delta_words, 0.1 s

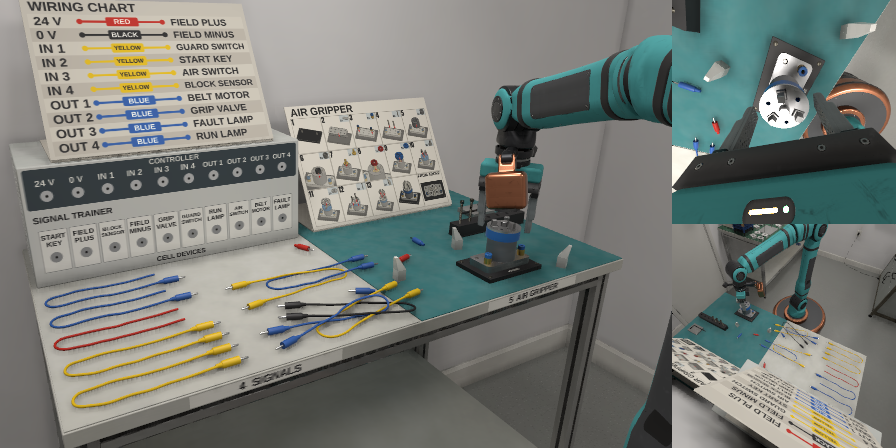R 342 388 1063, 0 100 1, 91 0 -41, 78. Base. Camera 485, 1 35 94, 100 -2 0

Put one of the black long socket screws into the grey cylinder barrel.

R right 0 close 4 B500500500
